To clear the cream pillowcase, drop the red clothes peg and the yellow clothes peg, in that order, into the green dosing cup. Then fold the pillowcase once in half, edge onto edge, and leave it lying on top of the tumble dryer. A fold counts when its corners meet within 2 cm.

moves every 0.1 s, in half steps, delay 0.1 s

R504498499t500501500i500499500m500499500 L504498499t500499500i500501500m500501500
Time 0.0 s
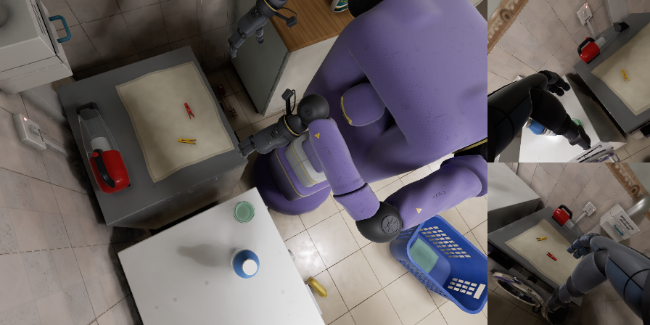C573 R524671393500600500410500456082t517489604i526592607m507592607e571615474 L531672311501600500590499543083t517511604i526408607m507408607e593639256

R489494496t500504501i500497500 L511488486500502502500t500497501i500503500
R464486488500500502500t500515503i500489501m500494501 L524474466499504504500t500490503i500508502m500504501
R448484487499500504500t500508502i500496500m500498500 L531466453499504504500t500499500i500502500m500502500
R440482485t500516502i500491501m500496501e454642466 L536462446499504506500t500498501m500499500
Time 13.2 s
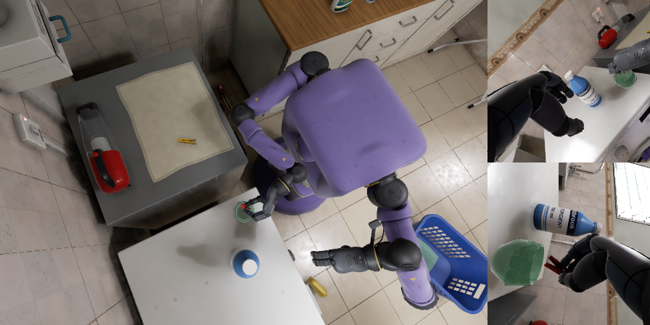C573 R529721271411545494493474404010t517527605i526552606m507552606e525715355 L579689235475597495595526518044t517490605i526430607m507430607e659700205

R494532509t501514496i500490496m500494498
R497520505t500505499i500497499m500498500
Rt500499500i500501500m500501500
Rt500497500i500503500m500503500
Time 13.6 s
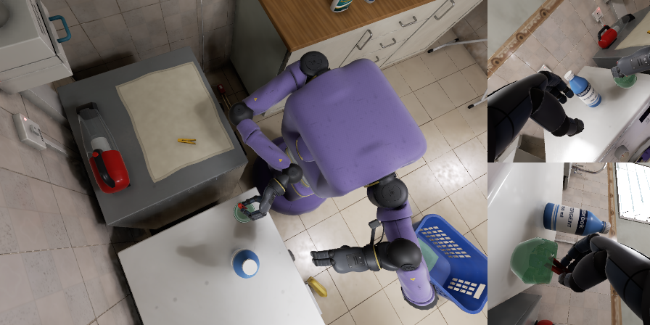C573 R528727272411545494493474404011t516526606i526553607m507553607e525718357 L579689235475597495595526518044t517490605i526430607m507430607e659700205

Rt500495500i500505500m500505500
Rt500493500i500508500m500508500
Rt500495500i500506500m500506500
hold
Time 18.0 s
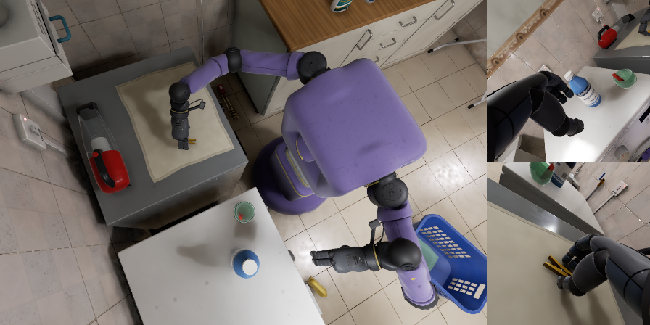C573 R471743339499600491494491401024t517521605i526561606m507561606e517721418 L579689235475597495595526518044t517490605i526430607m507430607e660700206

R502500502t500503501
Rt500504500i500495500m500495500
Rt500505500i500495500m500495500
Rt500505500i500495500m500495500
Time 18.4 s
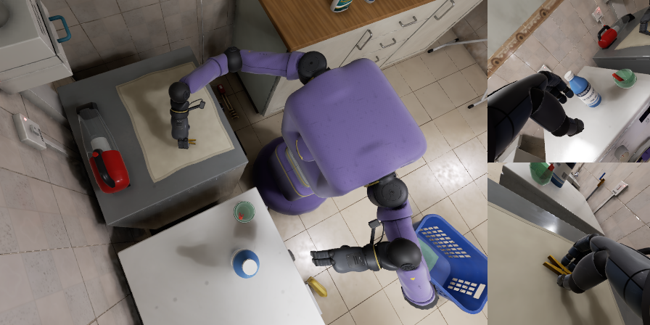C573 R471743339499600491494491401015t517524606i526554606m507554606e517721418 L579689235475597495595526518044t517490605i526430607m507430607e660700205

Rt500501500i500499500m500495500
Rt500506499i500497499m500498500
Rt501514496i500492497m500495498
Rt502520493i500487494m500493497
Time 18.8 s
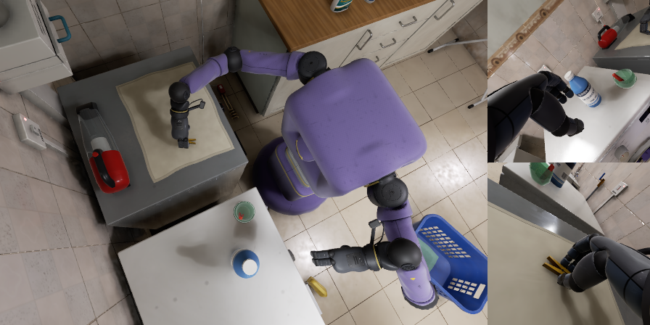C573 R471743339499600491494491401012t517524606i526552607m507552607e517721418 L579689235475597495595526518044t517490605i526430607m507430607e660700206

R505496497t502521493m500492497
R518472481499500504500i500487494
R532444464498498510500
R543436452497498516500
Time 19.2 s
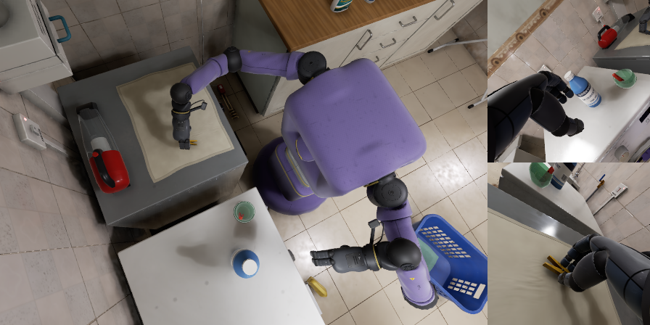C573 R474740336497600491494491401009t517526606i526551607m507551607e517721418 L579689235475597495595526518044t517490605i526430607m507430607e660700206

R551444445495500522500
R556456438492500529500
R559460435491498533500e494492480
R562464432492498535500
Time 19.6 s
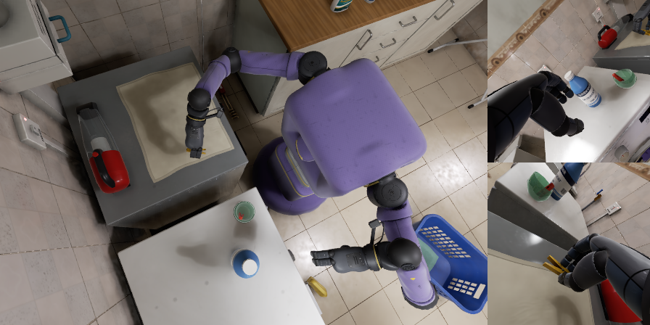C573 R484729324479597487497486401009t517526606i526551607m507552607e516719415 L579689235475597495595526518044t517490605i526430607m507430607e660700206

R562466432492500535500
R562470432490498535500
R559474435490498535500
R559476435492498535500
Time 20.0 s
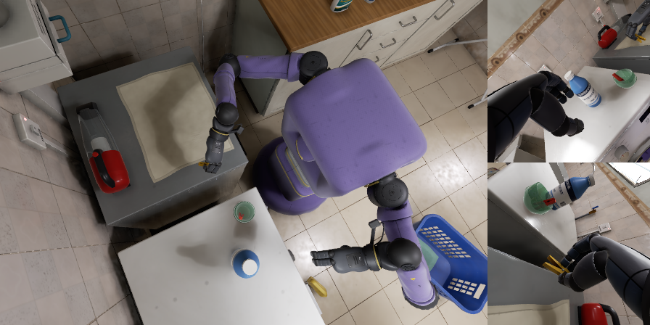C573 R497722308455587481503480402009t517526606i526551607m507552607e514718408 L579689235475597495595526518044t517490605i526430607m507430607e660699206

R561480435492500535500
R567484426492500535500
R571488419492498535500
R573494418492498535500
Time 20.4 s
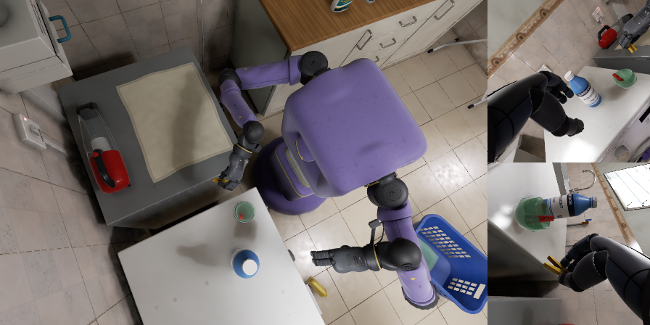C573 R510719292434571476509476403009t517526606i526551607m507552607e514719392 L579689235475597495595526518044t517490605i526430607m507430607e660699206

R570500421492500535500
R568502423492500535500e528506410
R565504428491498533500e530502418
R542500456494498519500e519502451
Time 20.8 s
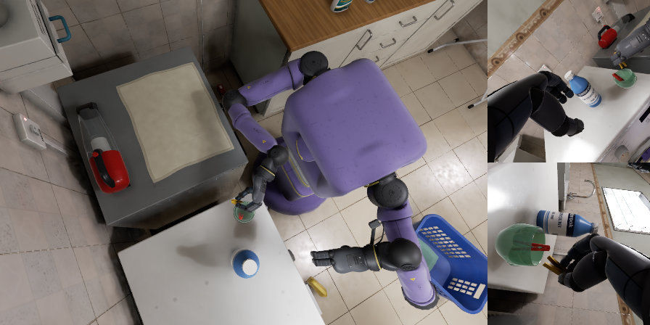C573 R524719274418550473516475405009t517526606i526551607m507552607e519721371 L579689235475597495595526518044t517490605i526430607m507430607e660699206

Re508502483
R499496504500500502500
hold
hold
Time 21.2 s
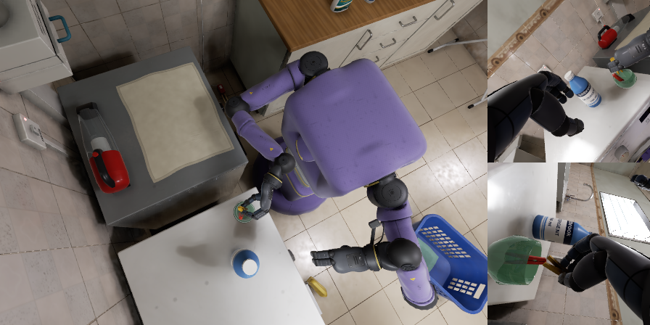C573 R528719270415545471518474405009t517526606i526551607m507552607e521721365 L579689235475597495595526518044t517490605i526430607m507430607e659700205

hold
hold
R502514498
R505528495
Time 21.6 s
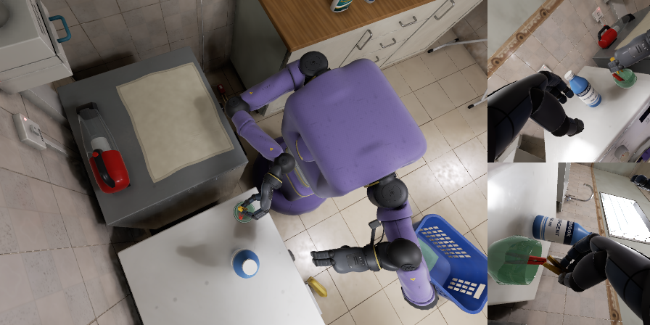C573 R528719270415545471519474405009t517526606i526551607m507552607e521721365 L579689235475597495595526518044t517490605i526430607m507430607e659700205

R505534495
R507532495t502515495i500490496m500494498
R504518499t500505499i500497499m500498500
Rt500499500i500501500m500501500
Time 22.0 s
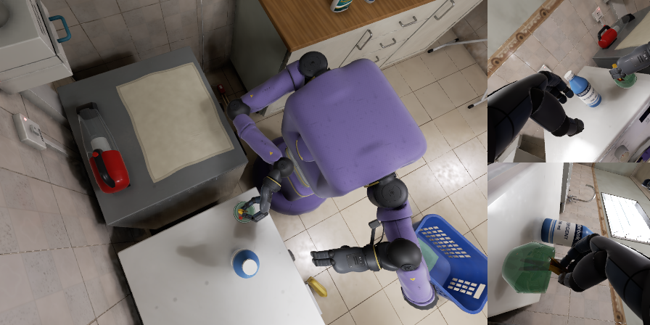C573 R529727268415545471518474405010t517526606i526552607m507552607e523725365 L579689235475597495595526518044t517490605i526430607m507430607e659700205

R502498502t500497500i500503500m500503500
Rt500495500i500505500m500505500
Rt500492499i500510499m500509499
Rt500495499i500507499m500507499
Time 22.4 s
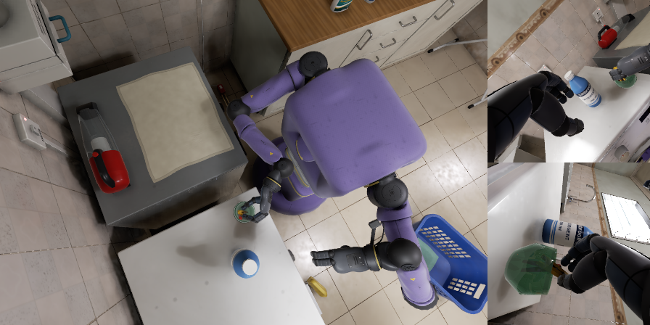C573 R529727268415545471518474405018t516522606i526556607m507556607e523726365 L579689235475597495595526518044t517490605i526430607m507430607e659700205

Rt500498500
hold
hold
hold
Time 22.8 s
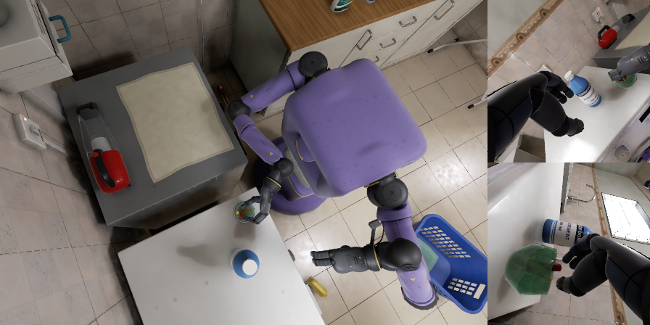C573 R529727268415545471518474405027t516519606i526562606m507562606e523726365 L579689235475597495595526518044t517490605i526430607m507430607e659700205

hold
R488466534500506492500
R475438566500510482500t500499500i500501501m500501501
R470446582501512478500e471476551
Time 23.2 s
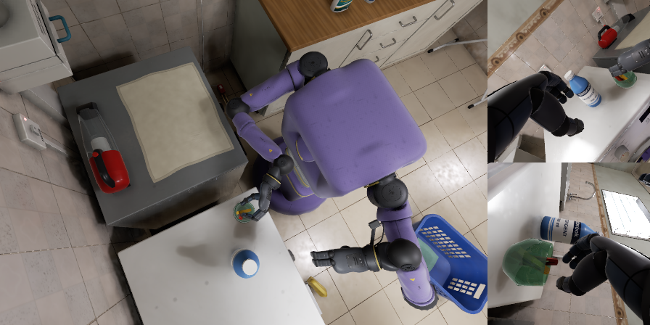C573 R527723273416548474515473405027t516519606i526562606m507562606e522725366 L579689234475597495595526518044t517490605i526430607m507430607e659700205

R469470585500512480500t500497500i500503500m500503500e475486560
R468486591500512480500e479500571
R467496597500512480500t501495500i500504500m500504500e482508582
R464500601500512480500i500503500m500503500e487508589
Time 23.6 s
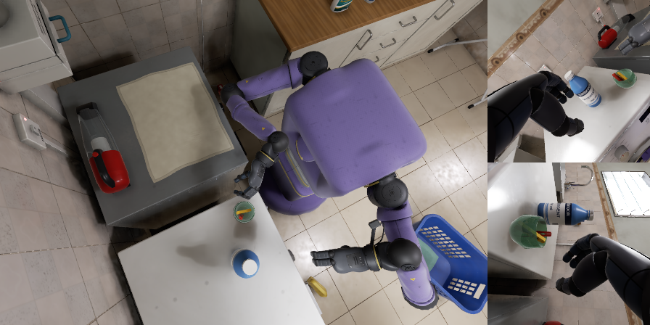C573 R520717292423561481502472404032t516516606i526565606m507565606e517722379 L579689235475597495595526518044t517490605i526430607m507430607e660700206

R464500601500512480500t500495500i500504500m500504500e492504594 L498500508t500501500i500499500m500499500
R464500601500512480500t500497500 L477514538500502498500
R464500601500512480500t500496500i500504500m500504500 L456528570499504494500
R462502600500512480500 L445534584499506494500i500499500m500499500
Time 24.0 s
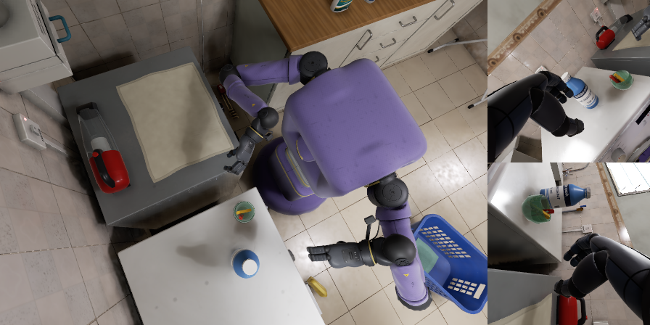C573 R513718314432572487490473404041t517512606i526569607m507569607e515723400 L576691240476597496595525517045t517490605i526429607m507429607e655701205

R462500600500512480500t500496500i500504500m500504500 L447534587499506494500t500501500i500499500m500499500
R466500599500512480500 L448534587499506494500i500499500m500499500e390496515
R466502601500512480500t500496500i500504500m500504500 L447534587499506494500t500502500i500498500m500498500e399488521
R464502601500512480500e544470610 L447534585502504492500e408484527
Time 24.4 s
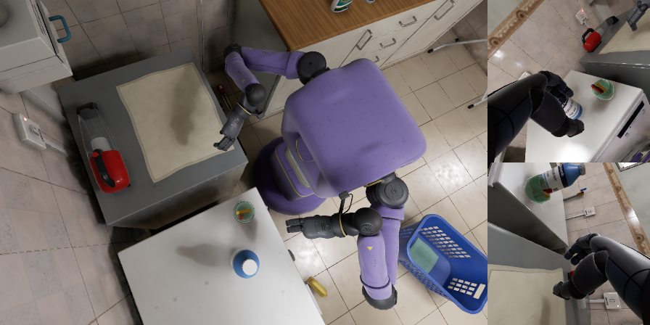C573 R505719336444582493477476406049t517508606i526573607m507573607e519721423 L564700259481598496597520513047t517491605i526428607m507428607e628702206

R464504601500512480500t500496500i500504500m500504500 L447536583502504492500t500502500e413484532
R464506599500512482500 L447536583501506494500e411494542
R464508599500512480500 L447536583501506494500t500502500i500499500m500499500e412502548
R464510599500512480500 L447536583501506494500t500501500e422490551
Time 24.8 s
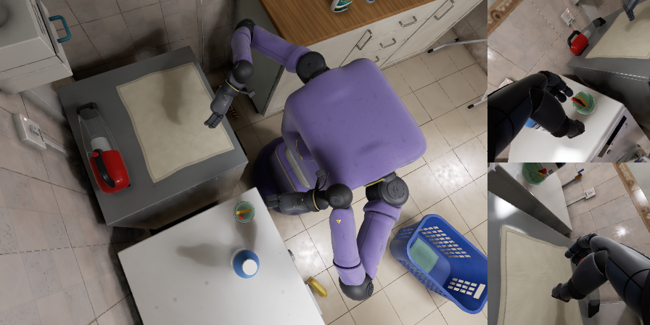C573 R497721357456590497465480408057t517504606i526577607m507577607e530714446 L552708277486599498599514509050t517493605i526427607m507427607e608699213

R466510599500510482500 L447534583501506494500t500502500i500498500m500498500e429488554
R467514597502510482500 L447534583501506494500t500501500
R467514597502510482500 L447536583501506494500t500502500
R467518597500512480500 L447538583501504494500t500501500i500499500m500499500
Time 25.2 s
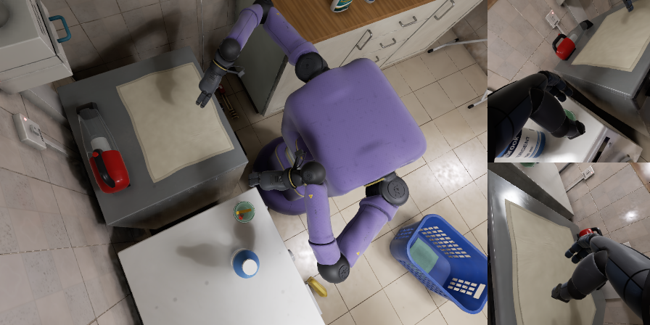C573 R490724379470595500455486412057t517504606i526577607m507577607e545702462 L540716295491600498599509505053t517494606i526425607m507425607e591697226

R467518597500512480500 L447536583501504494500t500502500i500499500m500499500
R467520597500510482500 L448534581501506494500t500501500i500499500m500499500
R467520595500510482500 L448534581501506494500t500502500i500498500m500498500e455508574
R469520596502510480500 L448536581501506494500t500501500e461506577
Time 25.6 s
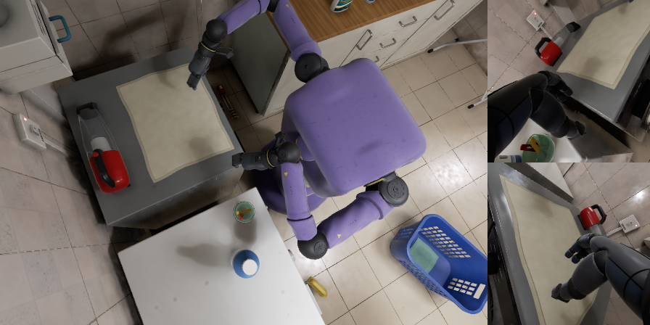C573 R482729400484599502446493416057t517504606i526577607m507577607e555691467 L528725314497600499600503501055t517495606i526424607m507424607e578701242

R469522596502510480500 L448534581501506494500t500501500e464506580
R469520596500512482500 L448534581501506494500t500501500i500499500m500499500e470486582
R471520588500510482500 L451532577501504494500e477466577
R484510554 L471516547e487474548
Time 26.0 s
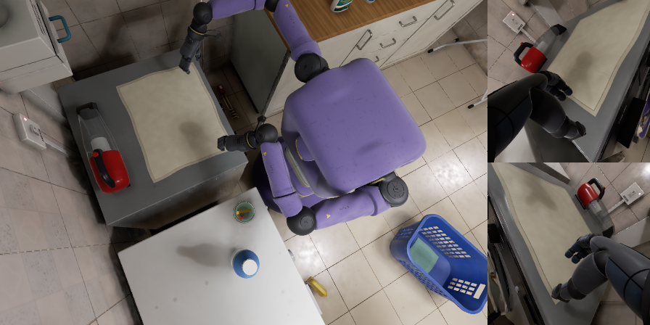C573 R475734422499600502439501421057t517504606i526577607m507577607e556691467 L516733332503600499600497497058t517496606i526423607m507423607e570700259

R499502516501502496500 L493504513e497492516
R504494499
hold
hold
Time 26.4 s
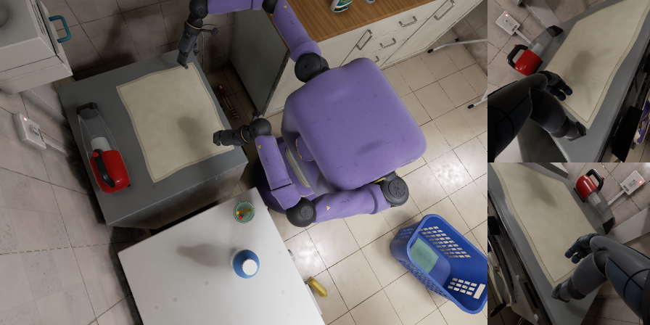C573 R473735426503600502438504422057t517504606i526577607m507577607e554693467 L514735336503600500600497497058t517497606i526423607m507423607e569696266

hold
R503496497
R503496495 L503496497
hold
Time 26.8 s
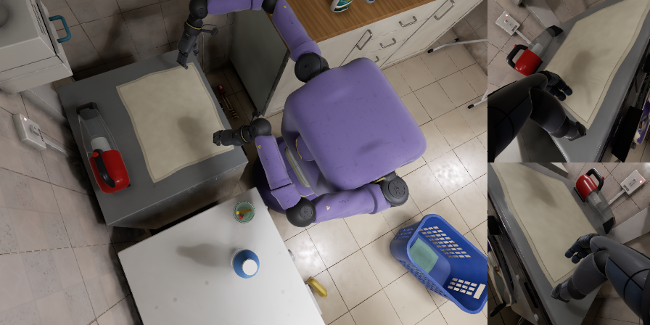C573 R473735426503600502438504422057t517504606i526577607m507577607e554693467 L514735336503600500600497497058t517497606i526423607m507423607e569696265

hold
hold
R502522498502500502500 L504526499500502500500e500506498
R500544498 L506552499e501518496
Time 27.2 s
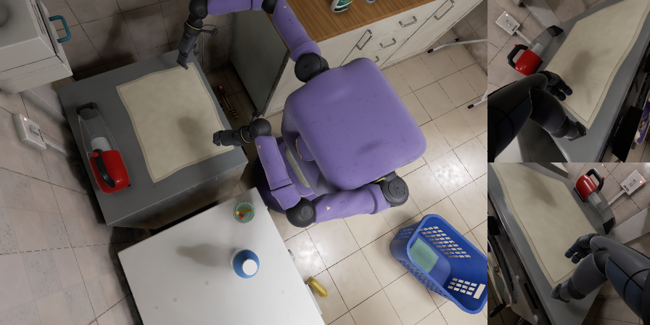C573 R473735425502600503438503422057t517504606i526577607m507577607e554693466 L514735336503600500600497497058t517497606i526423607m507423607e569696265

R500542498 L506550499
R502528498 L504532501
R504512499 L504512499
L504502499
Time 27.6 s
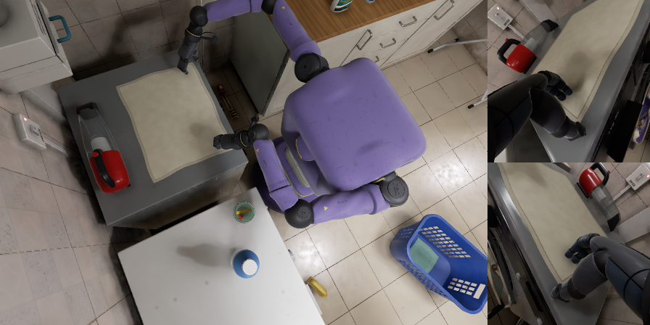C573 R473743425501600503438503422057t517504606i526577606m507577606e553694466 L514745336503600500600497496058t517497606i526423607m507423607e569700265

hold
Ri500501500m500501500
hold
L502502500
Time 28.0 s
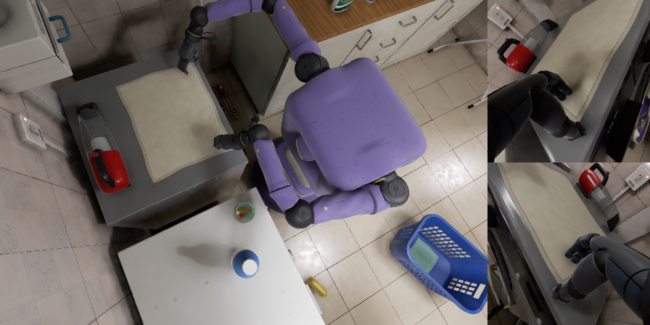C573 R473743425501600502438503422057t517504606i526577606m507577606e554694466 L514745336503600500600497496058t517497606i526423607m507423607e569700265

L502506500
R504500499 L502508498
hold
hold
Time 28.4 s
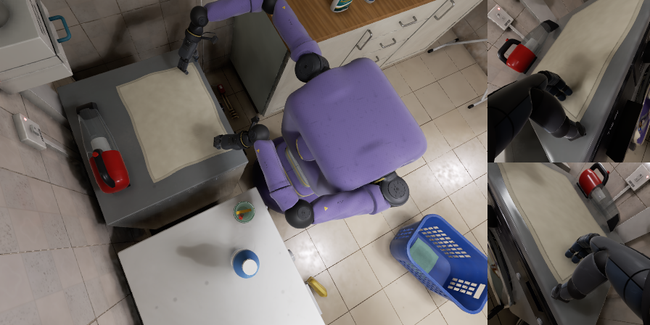C573 R473743425501600503438503422058t517504606i526577606m507577606e554694466 L514745336502600500600498496058t517497606i526423606m507423606e569701265

R515502505500498500500 L517506506
R528502512498498502500i500501501m500501501 L534504513500500500500i500498500m500498500
R535502516498500502500 L543504518
R534502515498500502500e528484510 L541504517502500502500t500499500
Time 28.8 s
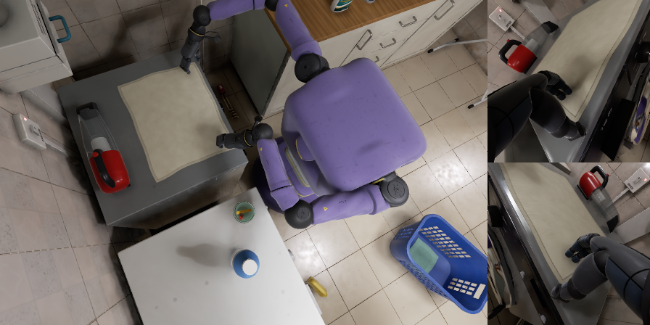C573 R476744427500600501438501421060t517504606i526579607m507579607e556691467 L518746338501600500600499496060t517497606i526421606m507421606e569701264

R527504510492498507500t500504500i500495500m500497500e528492510 L532506513506502511500t500495500i500505500m500503500
R521506507485498511500t500502500i500496500m500496500e523490507 L523506507510504519500t500498500m500505500
R517508506479498514500i500496500m500496500e523494507 L516508501515504524500t500496500m500503500
R513508505476500517500t500503500i500498500m500499500e523508509 L512508501518502529500t500499500i500504500m500504500
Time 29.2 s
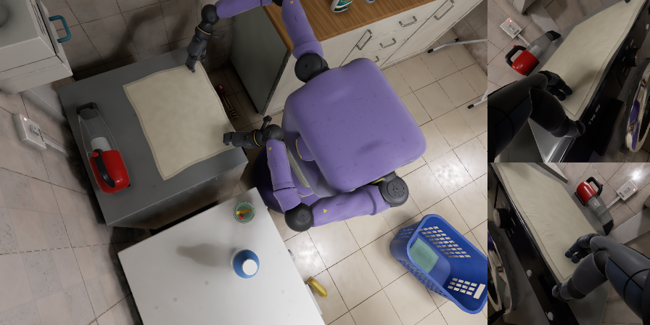C573 R480745429493599492439490422056t517506606i526577607m507577607e563686470 L523746340490599506599510495055t517494606i526423606m507423606e569703262

R510508502475500519500t500502500i500496500m500496500e522520511 L512510501520504531500t500496500m500502500
R510506502477500520500t500503500i500497500m500499500e522528511 L510510500520504531500t500490500i500507500m500504500
R510506502477500520500t500502500i500496500m500496500e522536511 L510508500518506530500t501484499i500511499m500506500
R508504502477500520500i500498500m500499500e520544511 L510508502518508529500t501485498i500512499m500507500
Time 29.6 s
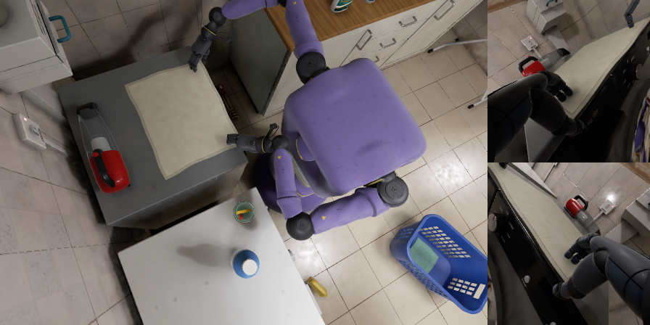C573 R482747429479594475442467426051t517508606i526575607m507575607e569689472 L524748341468592520594534496046t517488606i526427606m507426606e572710255

R508502502478500518500t500507499i500494499m500497499e519548508 L510506502517508526500t501488498i500512499m500507500e521548478
R507500504481498514500t500501500i500499500m500499500e522552505 L510508502513506523500t500494499m500506500
R508502502485498513500t500505500i500495500m500497500e516554503 L506508501512506521500t500499500m500503500
R506500499487500512500t500502500i500495500m500495500e516546501 L506506501509506514500t499503501i500504500m500501500
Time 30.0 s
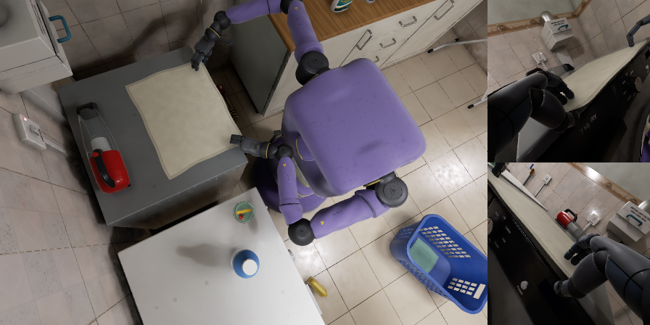C573 R482748429468586460447449432045t517511606i526572607m507572607e574700474 L525749341452581532585552497025t518475604i526434606m507434606e576719251

R508496500492500509500t500504500i500497500m500498500 L508506502506504510500t499507501i500502500
Rt500499500m500499500e502518500 L504504501t499508501i500500501m500500501
R505492497498500500500t500504500i500495500m500495500 L503500503t499503501i500500501m500499501
R506492499 L503500505t500494499i500504499m500501500
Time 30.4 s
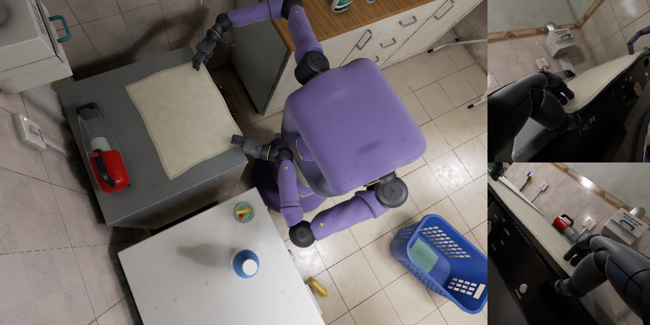C573 R483748429464582455450443435039t517514606i526568607m507568607e578707474 L525749342447577536582558497031t517481605i526435606m507435606e578723249

Rt500504500i500495500m500495500e502512500 L503500503t501487498i500507498m500504499
R504494499t500504500i500495500m500495500 L503496503t501485497i500510498m500505499
R506492499t500504500i500495500m500495500 L505496503t501489497i500510498m500505499
R507492497t500504500i500495500m500495500e502506500 L505496503t500492498i500509498m500505500
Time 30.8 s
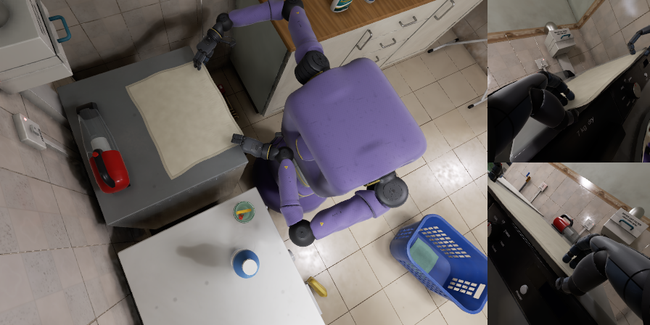C573 R484748429464582455450443436028t517518606i526562607m507562607e579708474 L525748343448577536582557497016t518470604i526438606m507438606e578723250

R505492497t500504500i500495500m500495500e502510500 L503496503i500508498m500504500
R504494499t500504500i500496500m500496500e502508500 L503496503500500500500t500496499i500508498m500503500
R506492501t500504500i500495500m500495500e502506498 L504496501t500495499i500508498m500503500
R506492499t500504500e503508497 L504494501m500503500
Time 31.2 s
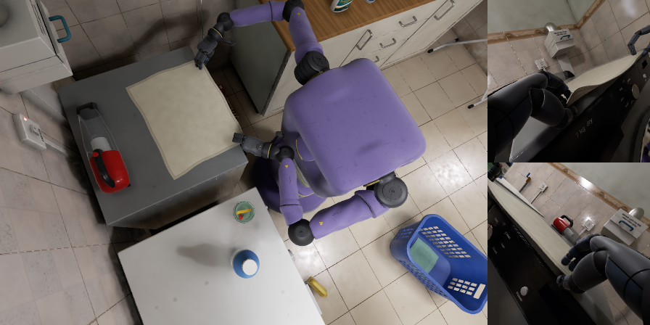C573 R485747429464582455450443436018t517523606i526556607m507556607e580710474 L526748343447577536582557497006t518465602i526443605m507443605e577723250

R505490497t500505500i500495500m500495500e500508498 L503494503t500497500m500501500
R504492499t500505500e502508498 L505492503t499502501i500502500m500500501
R506492499t500505500i500494500m500494500e502510498 L505492503
R506492499t500506500i500494500m500494500e502510498 L503492503t500501501i500502500m500500501
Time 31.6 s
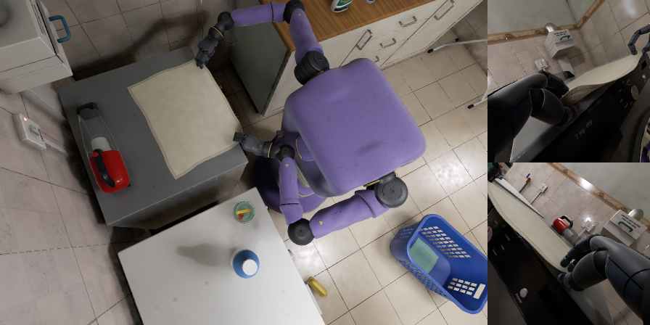C573 R485745428464582455450442436010t517527606i526552607m507552607e581712474 L526747344448577536582557496003t518464603i526446605m507446605e577722251

R506492499t500507499i500494499m500494499 L503492503t500499500
Rt500503499i500499499m500492499 Li500503500
Rm500492499 Lt500497499i500503499m500501500
Li500504499
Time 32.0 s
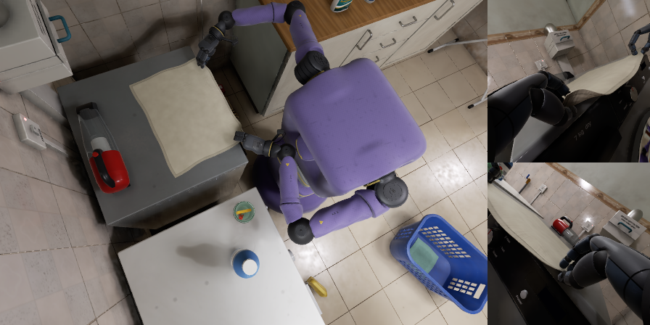C573 R486744428464582455450442436006t517527607i526550608m507550608e582713474 L526746345448577536582557497002t518465603i526447605m507447605e577722252

Lt500497499
Rm500492499
Lt500496499
R502496498502500500500m500494499 L500496498t500495499i500505499m500501500
